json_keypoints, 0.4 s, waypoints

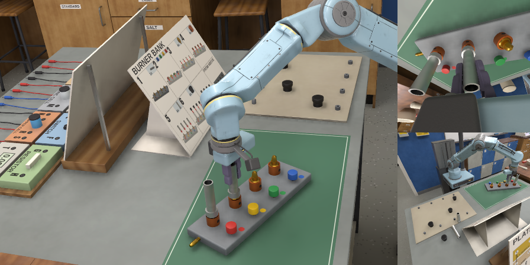R 576 348 110, 0 0 -100, -43 -90 0, 20. Base. Camera 261 1320 860, 31 -80 -52, -95 -30 -11
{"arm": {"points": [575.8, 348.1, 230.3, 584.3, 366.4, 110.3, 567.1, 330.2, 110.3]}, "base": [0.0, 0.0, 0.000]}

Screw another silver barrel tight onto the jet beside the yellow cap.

{"arm": {"points": [577.3, 346.0, 230.2, 587.7, 357.2, 110.3, 566.8, 335.3, 110.2]}, "base": [0.0, 0.4, 0.000]}
